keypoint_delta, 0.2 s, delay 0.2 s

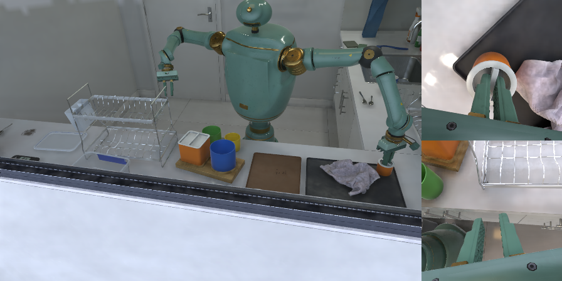R -284 778 1577, 1 81 -58, -100 0 -2, 22. L 698 928 1085, 0 100 0, -94 0 -35, 7. Base. Camera 994, -4 57 82, 100 7 0

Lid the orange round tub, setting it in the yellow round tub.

R499500501 L499487501506501501494501497 B500500500
